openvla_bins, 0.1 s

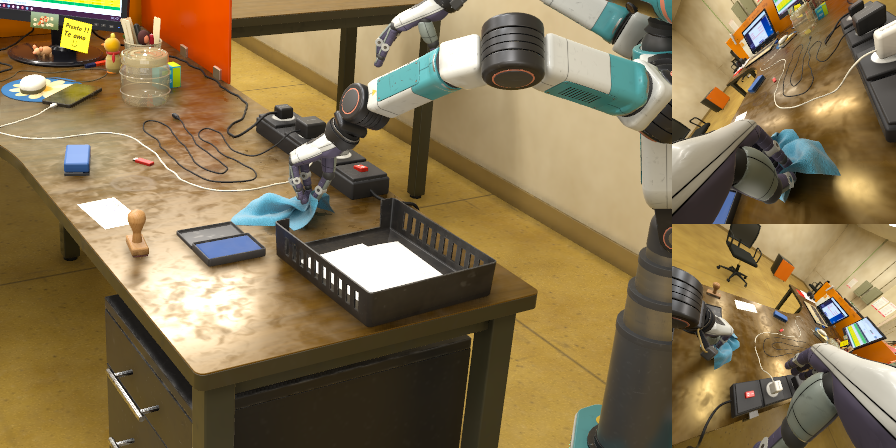R 136 -302 2131, -5 91 41, -96 -15 22, 93, tips 15 -10 122, 21 103 119, 4 105 123, -13 105 119, -28 101 98. L -44 -55 2088, -4 92 40, 91 20 -37, 0, tips 15 -41 122, 20 -56 121, 4 -55 122, -12 -51 120, -28 -52 107. Camera 858, 5 -91 -41

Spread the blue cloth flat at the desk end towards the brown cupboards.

128 128 128 128 128 128 255 128 128 128 128 128 128 128 128 128 128 128 128 128 128 128 128 114 120 128 124 126 0 128 128 128 128 128 128 128 128 128 128 128 128 128 128 128
